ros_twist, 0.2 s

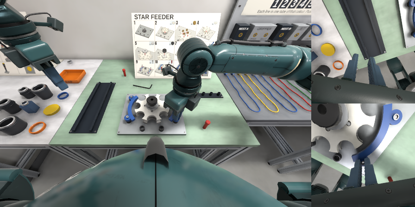R 332 -75 54, 0 2 -100, 71 -70 -1, 8. L 373 290 161, -1 -1 -100, -57 -82 1, 22. Base. Head 0 49. Camera 107 0 371, 66 0 -75, 0 -100 0

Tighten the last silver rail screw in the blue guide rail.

right_twist: {linear: {x: 0.002, y: -0.002, z: 0.000}, angular: {x: 0.00, y: -0.02, z: -0.01}}
right_gripper: {position: 0.000}
left_twist: {linear: {x: 0.000, y: 0.000, z: 0.000}, angular: {x: 0.00, y: 0.00, z: 0.00}}
left_gripper: {position: 0.022}
cmd_vel: {linear: {x: 0.000, y: 0.000}, angular: {z: 0.00}}
head: {pan: 0.00, tilt: 0.00}
